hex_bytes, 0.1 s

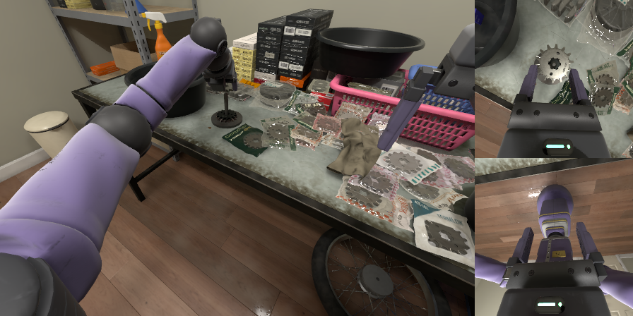R 184 116 133, 0 100 0, 83 0 -55, 68. L -37 210 514, 8 74 66, 99 0 -12, 50. Camera 329, 0 68 73, 100 0 0

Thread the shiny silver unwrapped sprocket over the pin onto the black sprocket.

8008008008008008000007DE80E82A800800800685
